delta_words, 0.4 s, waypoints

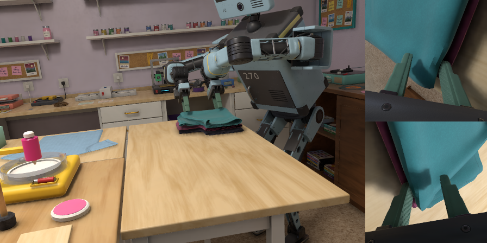R -4 277 1356, 9 80 -60, 13 -60 -79, 38. L 145 278 1379, 11 80 -60, -15 60 78, 38. Base. Camera 1099, -2 23 97, 100 9 0

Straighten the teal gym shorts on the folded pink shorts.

R left 6 up 35 away 45 tipaway 15 cw 1 tipleft 2 L left 7 up 34 away 43 tipaway 15 tipleft 3 B500500500
